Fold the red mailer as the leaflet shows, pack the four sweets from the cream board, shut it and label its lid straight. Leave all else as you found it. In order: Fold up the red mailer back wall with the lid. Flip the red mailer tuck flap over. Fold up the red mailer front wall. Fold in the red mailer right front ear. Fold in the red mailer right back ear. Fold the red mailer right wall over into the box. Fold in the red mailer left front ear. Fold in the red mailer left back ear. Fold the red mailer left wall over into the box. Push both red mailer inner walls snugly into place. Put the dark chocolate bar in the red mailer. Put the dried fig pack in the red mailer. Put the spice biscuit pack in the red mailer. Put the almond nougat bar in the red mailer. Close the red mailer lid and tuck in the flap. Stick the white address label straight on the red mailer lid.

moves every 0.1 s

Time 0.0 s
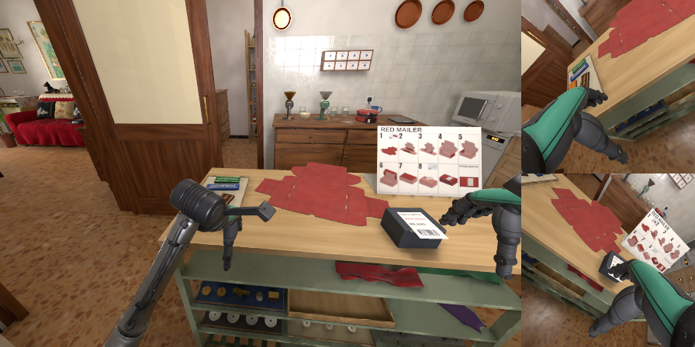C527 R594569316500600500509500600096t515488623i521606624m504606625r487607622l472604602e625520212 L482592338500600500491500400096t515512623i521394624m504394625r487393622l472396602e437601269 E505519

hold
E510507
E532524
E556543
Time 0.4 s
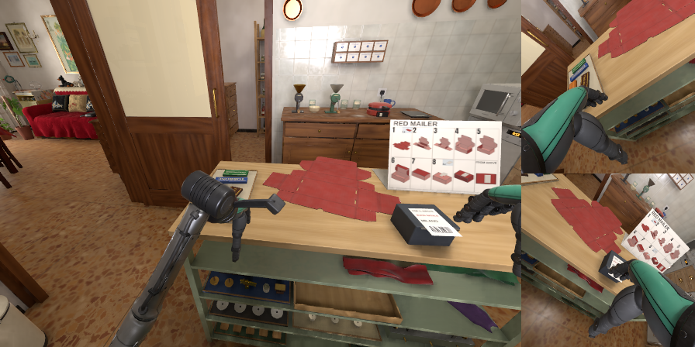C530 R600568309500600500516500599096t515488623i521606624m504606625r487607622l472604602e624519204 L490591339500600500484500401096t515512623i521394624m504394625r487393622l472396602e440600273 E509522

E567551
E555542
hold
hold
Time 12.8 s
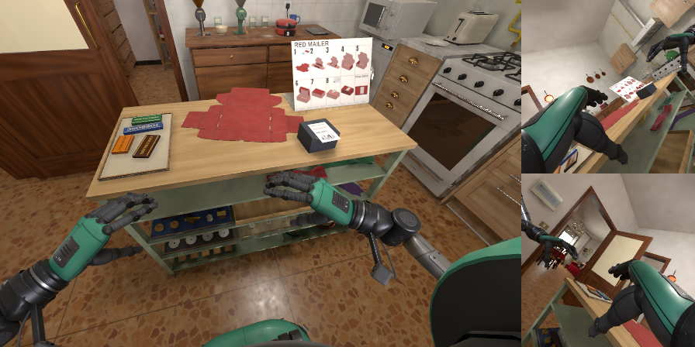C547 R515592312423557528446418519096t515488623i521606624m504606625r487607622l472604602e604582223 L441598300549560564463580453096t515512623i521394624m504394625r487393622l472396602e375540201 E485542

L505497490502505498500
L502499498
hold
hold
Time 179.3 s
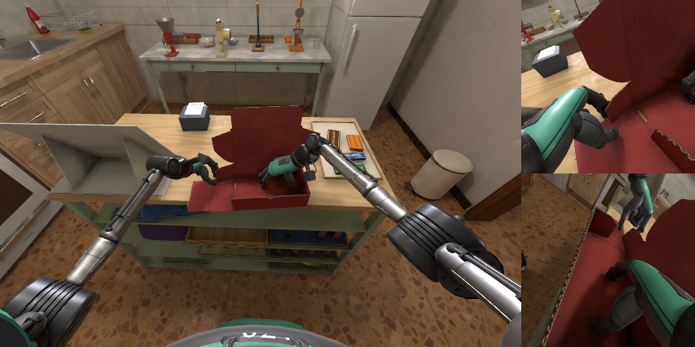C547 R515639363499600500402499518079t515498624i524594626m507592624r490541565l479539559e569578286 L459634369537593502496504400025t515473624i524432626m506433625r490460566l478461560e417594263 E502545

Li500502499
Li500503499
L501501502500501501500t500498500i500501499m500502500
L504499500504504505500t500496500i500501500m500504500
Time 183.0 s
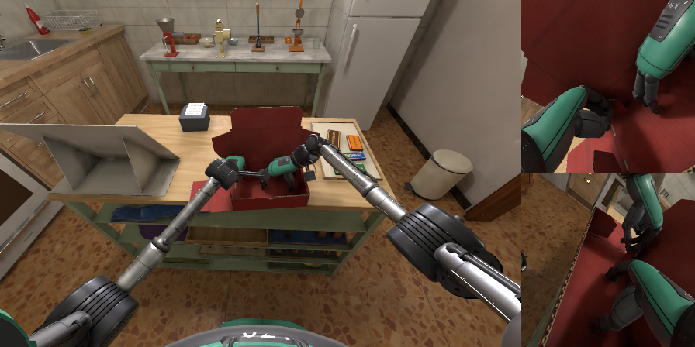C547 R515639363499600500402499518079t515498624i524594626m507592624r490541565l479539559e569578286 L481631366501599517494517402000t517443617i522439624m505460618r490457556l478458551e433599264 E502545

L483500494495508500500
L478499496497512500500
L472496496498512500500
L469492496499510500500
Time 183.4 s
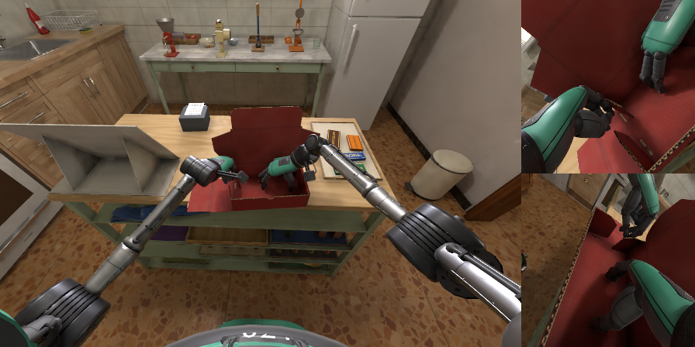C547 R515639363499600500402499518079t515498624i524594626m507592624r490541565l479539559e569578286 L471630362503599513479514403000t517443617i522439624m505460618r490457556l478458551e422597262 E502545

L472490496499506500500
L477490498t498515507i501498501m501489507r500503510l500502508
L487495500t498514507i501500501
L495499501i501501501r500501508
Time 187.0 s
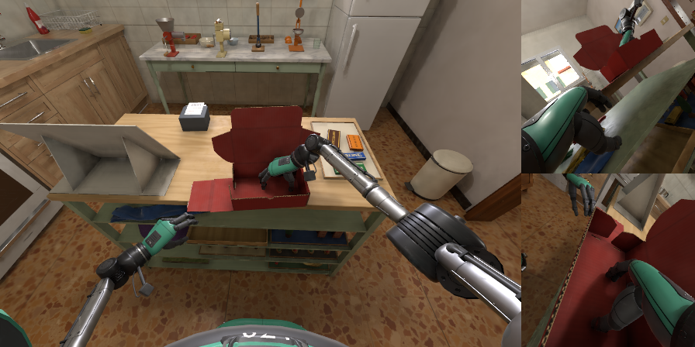C547 R515639363499600500402499518079t515498624i524594626m507592624r490541565l479539559e569578286 L440657331544572554456570444054t515488624i524418626m506418625r490460566l479460559e423602221 E502545

L505499517
L503499510
L501500506
hold
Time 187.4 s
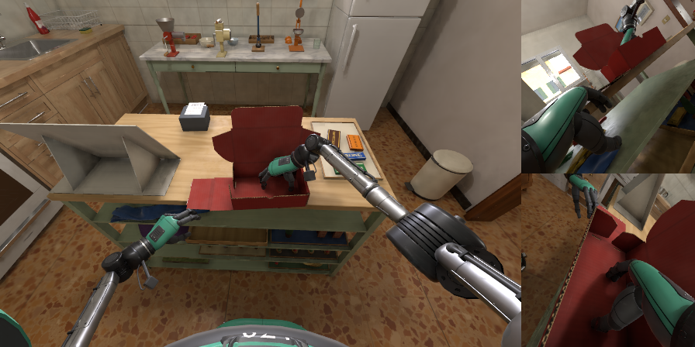C547 R515639363499600500402499519079t515499624i523594626m506592624r490541565l479539559e569578286 L441656334543571555456570444054t515488624i524418626m506419625r490460566l479460559e423603224 E502545

Lm500498501
L499497503499501501500
L498487505499504501500
L498478506498506501500
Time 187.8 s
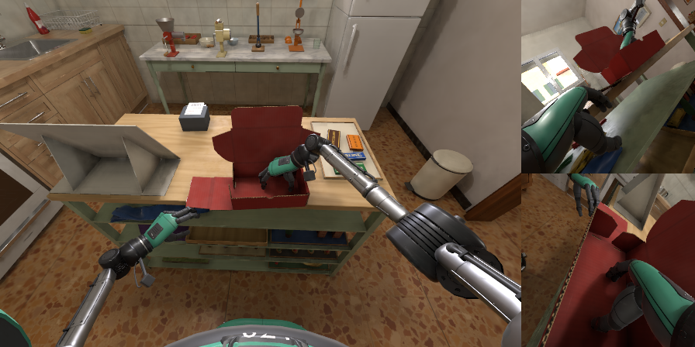C547 R515639363499600500402499519079t515499624i523594626m506592624r490541565l479539559e569578286 L441652335545572553453570446055t515488624i524418626m507418626r490460566l479460559e422602224 E502545

L498473507497508501500e475490503
L499471508497510502500m499499499e472489507
L500470512497511503500m498498499e472488514
L504471514496513504500
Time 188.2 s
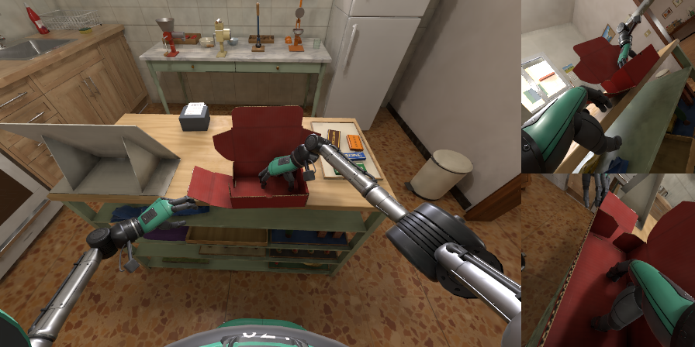C547 R515639363499600500402499519079t516499624i523595626m505593624r490541565l479539559e569578286 L441641337549575544443566451055t515488624i524418626m507418625r490460566l479460559e411598227 E502545

L506471515495513504500
L509473513495513504500
L513474512496511505500
L517476511496510506500
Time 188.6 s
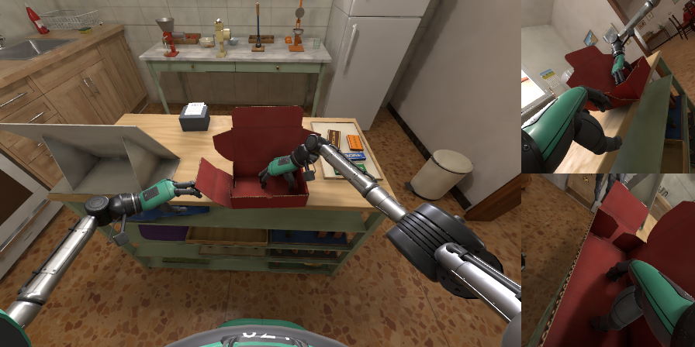C547 R515639363499600500402499519079t516499624i523595626m506593624r490541565l479539559e569578286 L446629342550581530430559459055t515488624i524418626m505417625r490460566l479460559e403593237 E502545

L519477511496509506500
L519478511496509506500m501500500
L520479512496508507500
L522481513496507508500m501501500
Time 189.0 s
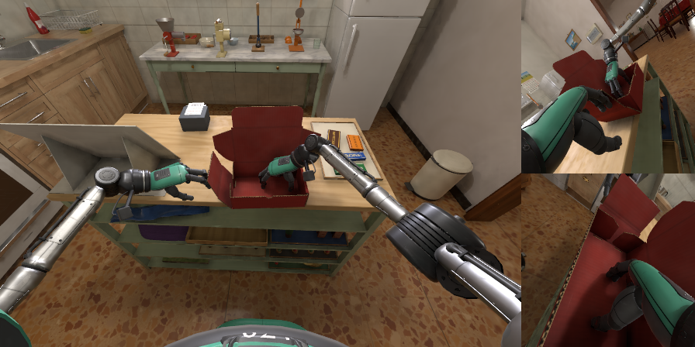C547 R515639363499600500402499519079t516499624i523595626m506593624r490541565l479539559e569578286 L454620345545587519420549465055t515488624i524418626m506418625r490460566l479460559e399589247 E502545

L525484514496506508500
L526486514497505508500m500500501
L527488513497504508500
L527491513497504507500
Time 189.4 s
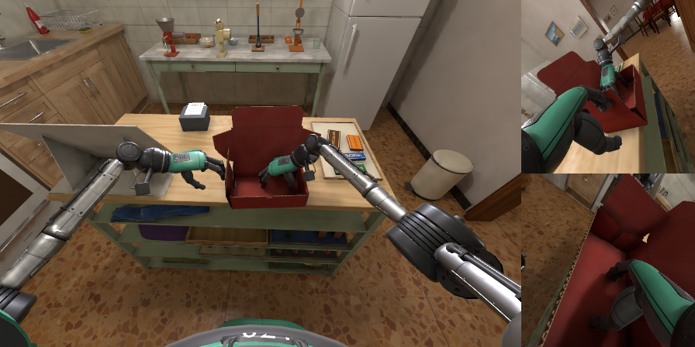C547 R515639363499600500402499519079t516499624i523595626m506593624r490541565l479539559e569578286 L464614350535593512412537469054t515488624i524419626m506418626r490460566l479460559e400586260 E502545

L528494512497504507500
L529498512498505507500
L529504511498505507500i500498499m500500499
L528511510498505507500
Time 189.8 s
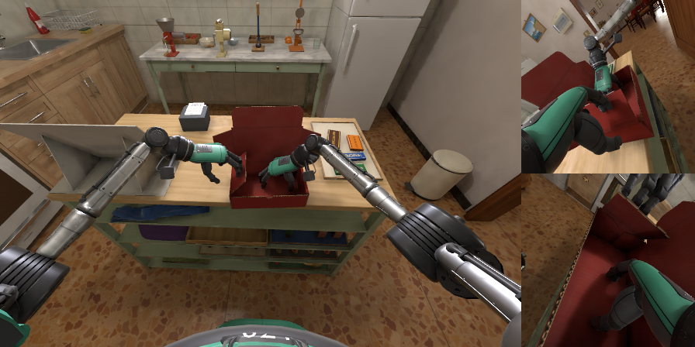C547 R515639363499600500402499519079t516499624i523595626m506593624r490541565l479539559e569578286 L476615354526596507407526474052t515488624i523422625m506418625r490460566l479460559e407584271 E502545

L523516508498505507500i501494500
L517519506499505506500i501494500
L511520505499504505500i501495500
L508520504499504504500i500496500
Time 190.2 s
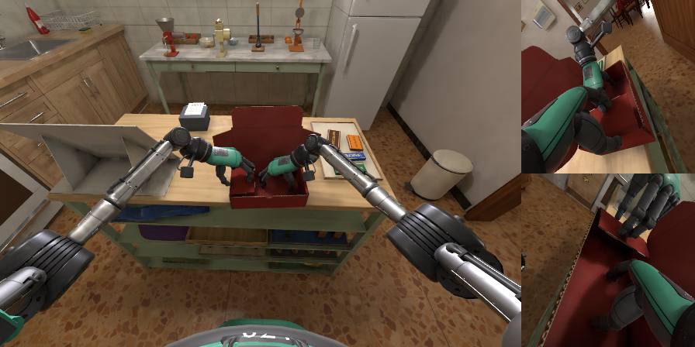C547 R515639363499600500402499519079t516499624i523595626m506593624r490541565l479539559e569578286 L482622356518598503404518481056t515489624i524416625m506419625r490460566l479460559e414584277 E502545

L503521504499504504500i500499501m500499501
L501522505499504504500i500502501
L500521507499503504500t501499500i500501500
L501518507499503505500t501494500i499502500m500502500
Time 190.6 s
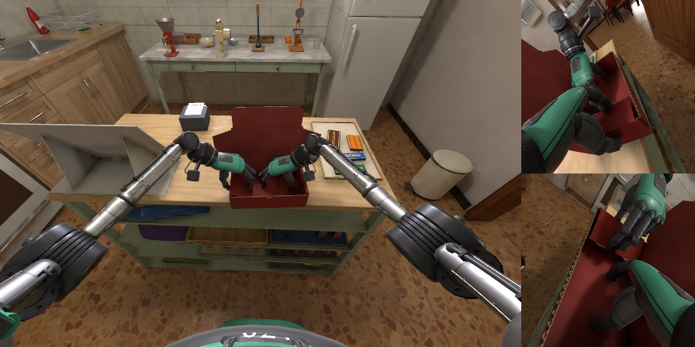C547 R515639363499600500402499519079t516499624i523595626m506593624r490541565l479539559e569578286 L482630357512599501402512486058t515490624i524417625m506418625r490460566l479460559e419584280 E502545

L500511506t500491500i499503500m500504500r500500498l500500498
Lr500500497
Lt500491500i500503500m500505500l500500497
Lt500493499r500500497
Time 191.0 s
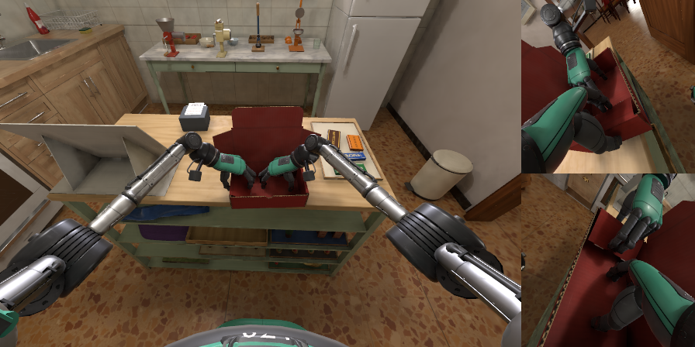C547 R515639363499600500402499519079t516499624i523595626m506593624r490541565l479539559e569578286 L482632358510599501401510487052t515487625i523420625m507419626r490460563l478460556e421583282 E502545

L501501503501500501500t500490499i500503500m499506499r500500497l501499498
L500501504505501503500t500489499r500499498
L499501505508502505500t500486498i500504499m499508498
L498501505509502506500t499484498i500505499m500508498
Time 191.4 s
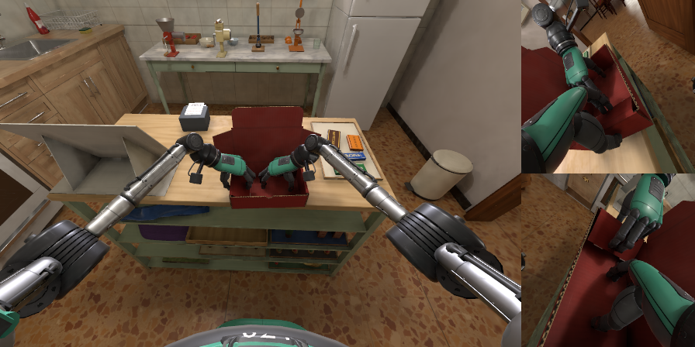C547 R515639363499600500402499519079t516499624i523595626m506593624r490541565l479539559e569578286 L481632359506600507401506489047t517484624i523423625m506423625r490459561l479459555e419583281 E502545

L498500506509502506500t498484498i500506500m500508499
L498500506509502507500t497484497i500506499m500507499
L498500506509502507500t497484497i499507499m500507499
L498499506509502506500t497484497i499508499m500507499
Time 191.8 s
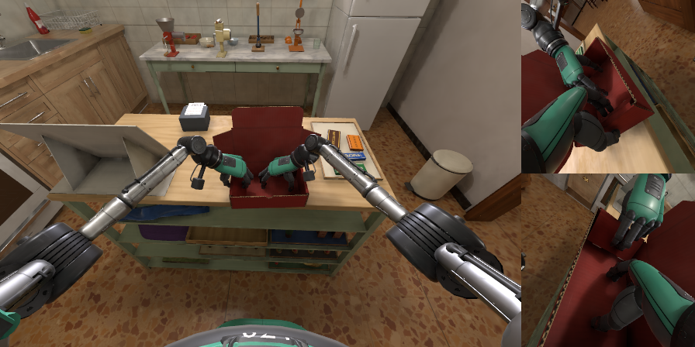C547 R515639363499600500402499519079t516499624i523595626m506593624r490541565l479539559e569578286 L479632361495598521400497493031t517476624i523429624m506430624r491459561l479459555e417583280 E502545

L499500506508502506500t497484496i499507499m500507498
L500501505508502506500t497483496i500508499m500507499
L500502503508501505500t497483495i500508498m500507498r499500499
L501503502508501505500t497483495i500508498m500506499l500500499
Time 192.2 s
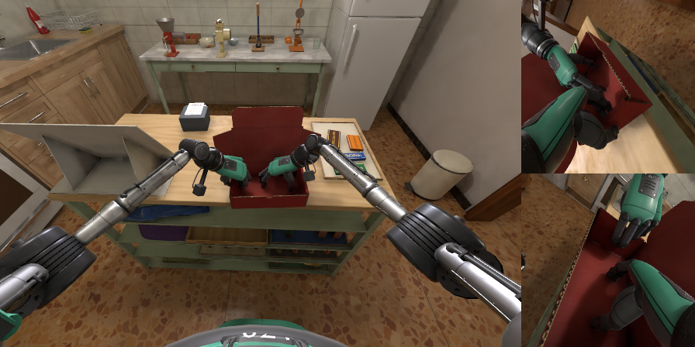C547 R515639363499600500402499519079t516499624i523595626m505593624r490541565l479539559e569578286 L478633361488594532401489494018t517470623i523436624m506437623r490459560l479459555e415583279 E502545

L501504502508502505500t497482494i499508498m500506498
L501505502507502505500t497481494m500506499r500499499
L500506502507501505500t497479493i499508498
L499507502507501505500t497478492m499507498
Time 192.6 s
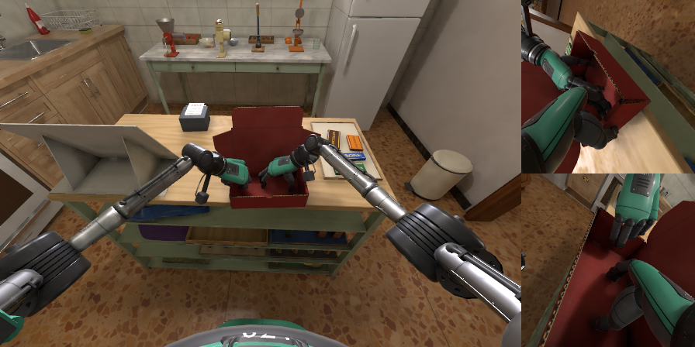C547 R515639364499600500402499519079t515500624i523595626m505593624r490541565l479539559e569578286 L478633361482588543402483495018t517470623i523437624m507438623r490458559l479459554e413584277 E502545

L498509502507501505500t498476491i499509498m499508498r500500499l500500499
L497510502507501506500t498475491
L497510502506501506500t498473490i499510498
L496510503t499472489i499511497m500508497r500499499
